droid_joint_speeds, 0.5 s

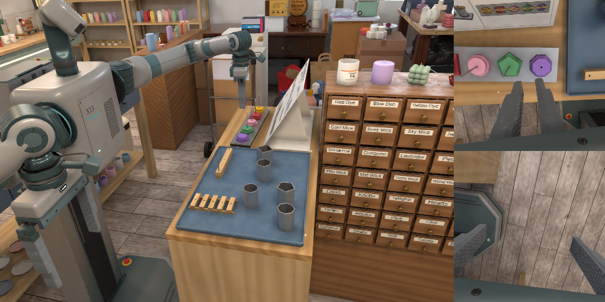R joints 103 94 -71 135 -66 113 -134, 305 -471 238, 0 0 -100, 0 -100 0, 128. L joints 83 71 -68 115 94 -105 45, 497 436 169, 0 1 -100, 2 -100 -1, 20. Torso joints 688. Camera 703 -872 715, -18 85 -50, 98 18 -6

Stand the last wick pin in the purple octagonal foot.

[-0.02, 0.01, 0.01, 0.01, -0.01, -0.01, -0.01, 0.00, 0.03, -0.37, -0.07, 0.31, 0.05, 0.04, 0.68, 0.85, 0.004]
